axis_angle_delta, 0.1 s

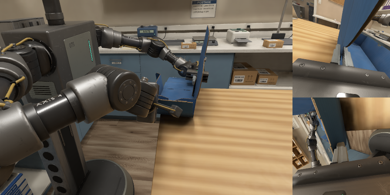R 463 -189 106, 7 81 -58, -5 -57 -82, 0. L 624 127 60, -13 -99 1, -99 13 7, 8. Base. Camera 533 -710 413, -16 87 -46, 99 16 -4

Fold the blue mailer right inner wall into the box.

right position: 0.7 2.6 1.7; rotation: -0.36 -0.93 0.00 1.6
left position: 0.0 0.0 -0.1; rotation: 0.88 -0.17 -0.44 0.3; gripper: 0.5
